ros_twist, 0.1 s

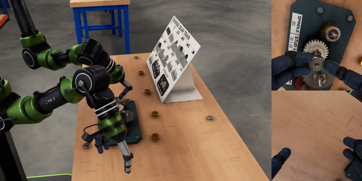R 453 -398 130, 0 0 -100, -59 81 -1, 92, tips 0 -55 146, 12 54 147, -12 54 147. L 468 -43 86, 5 2 -100, 99 16 5, 18, tips 0 19 130, 12 -16 131, -12 -17 131. Base. Camera 469 -949 698, 7 84 -53, 99 -10 -2

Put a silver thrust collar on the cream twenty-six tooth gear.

right_twist: {linear: {x: 0.000, y: 0.000, z: 0.000}, angular: {x: 0.00, y: 0.00, z: 0.00}}
right_gripper: {position: 0.092}
right_thumb: {thumb_x: 0.000, thumb_y: 0.000, thumb_z: 0.000}
right_index: {index_x: 0.000, index_y: 0.000, index_z: 0.000}
right_middle: {middle_x: 0.000, middle_y: 0.000, middle_z: 0.000}
left_twist: {linear: {x: 0.000, y: -0.001, z: -0.013}, angular: {x: 0.00, y: 0.00, z: 0.00}}
left_gripper: {position: 0.003}
left_thumb: {thumb_x: 0.000, thumb_y: 0.000, thumb_z: 0.000}
left_index: {index_x: 0.000, index_y: 0.000, index_z: 0.000}
left_middle: {middle_x: 0.000, middle_y: 0.000, middle_z: 0.000}
cmd_vel: {linear: {x: 0.000, y: 0.000}, angular: {z: 0.00}}
